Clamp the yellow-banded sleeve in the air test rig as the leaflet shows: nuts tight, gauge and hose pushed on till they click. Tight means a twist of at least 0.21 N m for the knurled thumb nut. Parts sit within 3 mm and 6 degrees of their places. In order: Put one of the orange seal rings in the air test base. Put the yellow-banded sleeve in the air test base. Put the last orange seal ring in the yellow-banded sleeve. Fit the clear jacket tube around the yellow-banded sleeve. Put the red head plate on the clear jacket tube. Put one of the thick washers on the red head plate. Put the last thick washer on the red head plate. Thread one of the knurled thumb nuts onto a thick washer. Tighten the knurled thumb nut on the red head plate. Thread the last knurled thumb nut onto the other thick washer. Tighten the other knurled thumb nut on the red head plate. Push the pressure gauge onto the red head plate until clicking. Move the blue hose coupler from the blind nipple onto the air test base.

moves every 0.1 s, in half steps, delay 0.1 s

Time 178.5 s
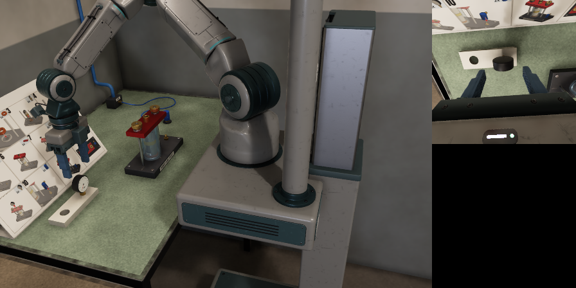C530 R401643470500600500531500595067e456537520

R498518499
R498534499
R498544499
R501550498e479538511
R503546499e481548521
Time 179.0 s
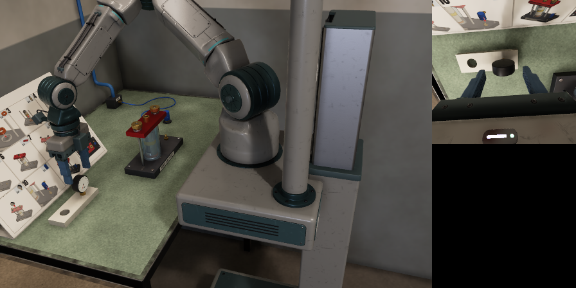C530 R400649470500600500531500595067e453540520

R502534501e488538519
R499522502
hold
hold
R500500500500502500500
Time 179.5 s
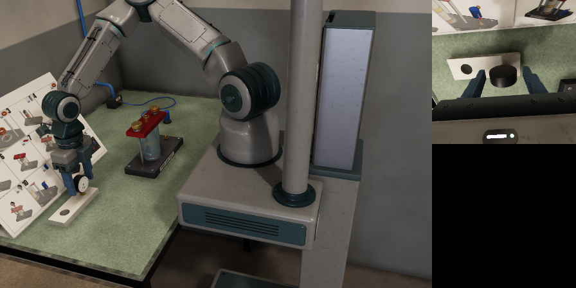C530 R400657470500600500531500595067e450547523

R502500501500502500471
hold
hold
R500500500
hold
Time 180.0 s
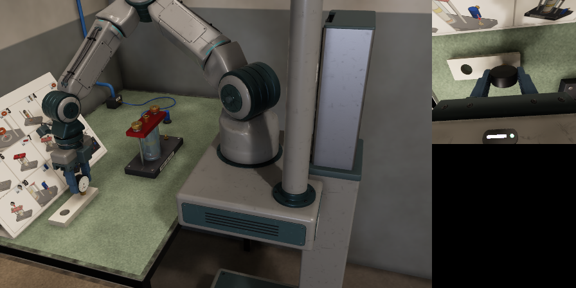C530 R400657470500600500532500595046e450547523

hold
R500488500
R500474500
R500456500
R502442501
R505416504
R512396513
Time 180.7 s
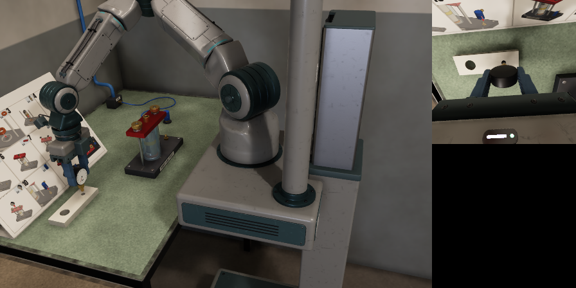C530 R400649470500600500532500595046e454543523

R527384530
R544388547
R563406568
R577426582
R586444592e632468531
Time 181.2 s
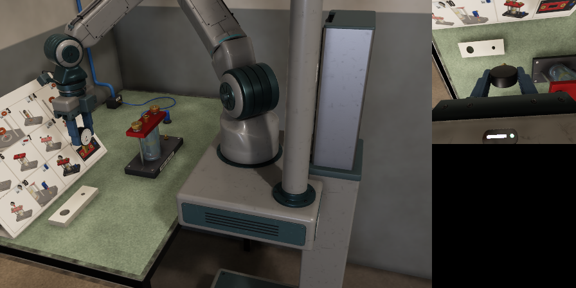C530 R409623479499600500532500595046e475527526

R589452595e635480529
R589458595e634488525
R588460593e631496517
R578468585503500499500e616504511
R566480571
